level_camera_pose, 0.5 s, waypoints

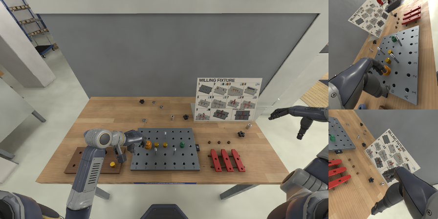R 538 437 318, 0 100 0, -43 0 90, 96, tips 15 -12 123, 21 106 124, 4 106 125, -13 107 122, -28 104 102. L -135 583 290, 1 100 1, -76 2 -65, 36, tips 15 -21 124, 24 -72 125, 6 -73 125, -10 -41 64, -22 -40 58. Base. Head 0 46. Camera 1531, 0 72 70, 100 0 0
R635609330500600500457500590096t500500500i500500500m500500500r500500500l500500500 L466646323501600501424502435036t500500500i500500500m500500500r500500500l500500500 B500500500 E500500

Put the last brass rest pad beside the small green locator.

R634609330 L434650307500600500404500473036m500499500r500501502l501501502
